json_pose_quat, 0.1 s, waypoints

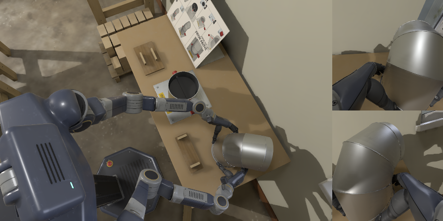R 595 -150 839, 24 73 -64, 95 -32 0, 96, tips 14 -15 122, 20 107 123, 4 106 125, -13 106 122, -28 103 103. L 625 -36 839, -13 -75 -64, -99 17 0, 96, tips 13 14 122, 21 -109 123, 4 -106 125, -13 -107 122, -28 -103 103. Base. Camera 292 -112 1967, 10 28 -95, 92 -40 -2
{"right": {"position": [0.595, -0.150, 0.839], "rotation": [0.248, -0.736, -0.529, -0.341], "gripper": 0.096, "thumb": [0.014, -0.015, 0.122], "index": [0.020, 0.107, 0.123], "middle": [0.004, 0.106, 0.125], "ring": [-0.013, 0.106, 0.122], "little": [-0.028, 0.103, 0.103]}, "left": {"position": [0.625, -0.036, 0.839], "rotation": [0.322, 0.584, -0.693, 0.273], "gripper": 0.096, "thumb": [0.013, 0.014, 0.122], "index": [0.021, -0.109, 0.123], "middle": [0.004, -0.106, 0.125], "ring": [-0.013, -0.107, 0.122], "little": [-0.028, -0.103, 0.103]}, "base": [0.000, 0.000, 0.000]}

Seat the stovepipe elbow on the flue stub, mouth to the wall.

{"right": {"position": [0.595, -0.150, 0.859], "rotation": [0.247, -0.737, -0.528, -0.343], "gripper": 0.092, "thumb": [0.019, -0.008, 0.124], "index": [0.022, 0.102, 0.125], "ring": [-0.013, 0.107, 0.122], "little": [-0.028, 0.104, 0.103]}, "left": {"position": [0.625, -0.036, 0.859], "rotation": [0.323, 0.580, -0.696, 0.274], "gripper": 0.093, "thumb": [0.017, 0.009, 0.124], "index": [0.023, -0.101, 0.126], "ring": [-0.013, -0.106, 0.122], "little": [-0.028, -0.105, 0.102]}, "base": [0.000, -0.001, 0.000]}
